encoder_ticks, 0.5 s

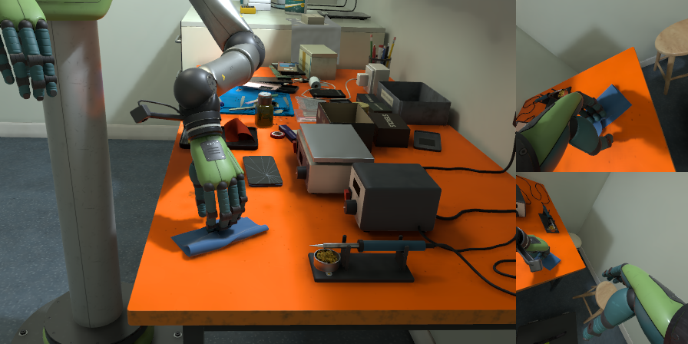R joints 56 18 -54 103 34 -90 40, 559 0 1011, 0 0 -100, 94 35 0, 96, tips 15 -12 123, 21 106 124, 4 106 125, -13 107 122, -28 104 102. L joints 25 32 -38 89 15 -68 46, 578 244 768, -5 0 -100, -98 -19 5, 34, tips 15 -22 124, 21 -71 125, 4 -71 125, -12 -72 122, -28 -74 110. Camera 1314 114 1192, -87 26 -41, 27 96 4
2684,2253,1438,3224,2440,1019,2504,96,15,-12,123,21,106,124,4,106,125,-13,107,122,-28,104,102,2333,2410,1619,3066,2223,1279,2576,34,15,-22,124,21,-71,125,4,-71,125,-12,-72,122,-28,-74,110

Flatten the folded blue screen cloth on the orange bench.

2684,2253,1438,3224,2439,1019,2505,96,15,-12,123,21,106,124,4,106,125,-13,107,122,-28,104,102,2333,2418,1626,3083,2230,1264,2579,34,15,-22,124,21,-71,125,4,-71,125,-12,-72,122,-28,-73,110
